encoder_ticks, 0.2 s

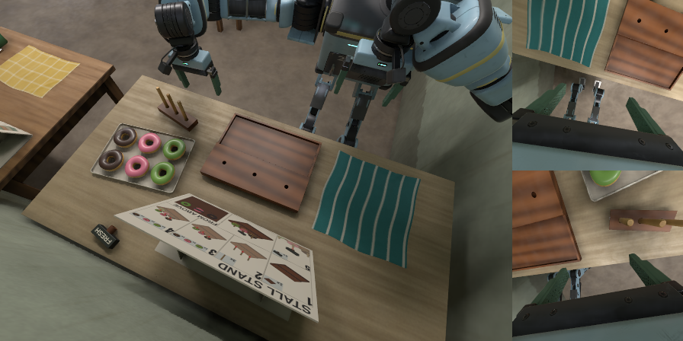R joints 118 79 -62 98 99 -111 24, 446 -486 956, -1 11 -99, -4 -99 -11, 110. L joints 140 4 -66 86 -74 115 -91, 431 -27 1074, 0 0 -100, 0 -100 0, 110. Torso joints 305. Base. Camera 910 -138 1509, -40 -14 -91, -34 94 0
3392,2949,1341,3166,3171,788,2322,110,3639,2092,1296,3025,1206,3358,1013,110,305,0,0,2048

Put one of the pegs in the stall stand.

3431,2946,1296,3148,3157,788,2316,110,3635,2093,1293,3028,1204,3355,1013,110,308,0,0,2048
